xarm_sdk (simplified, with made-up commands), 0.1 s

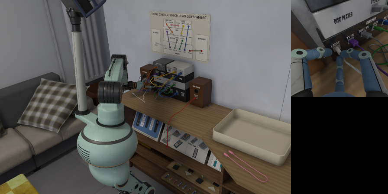R 620 317 65, 87 -41 -29, -49 -58 -66, 16, tips 0 -29 133, 9 5 138, -7 5 137. Base. Camera -711 -991 923, 61 65 -45, 70 -71 -7
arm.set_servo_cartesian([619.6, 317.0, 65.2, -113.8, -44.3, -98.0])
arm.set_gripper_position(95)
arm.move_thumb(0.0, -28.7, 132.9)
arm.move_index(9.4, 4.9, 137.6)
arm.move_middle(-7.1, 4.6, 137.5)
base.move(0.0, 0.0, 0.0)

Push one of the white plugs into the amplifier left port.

arm.set_servo_cartesian([599.7, 333.8, 82.2, -113.8, -44.3, -96.5])
arm.set_gripper_position(0)
arm.move_thumb(0.0, -25.7, 132.9)
arm.move_index(3.3, 2.0, 132.3)
arm.move_middle(-0.9, 0.2, 132.7)
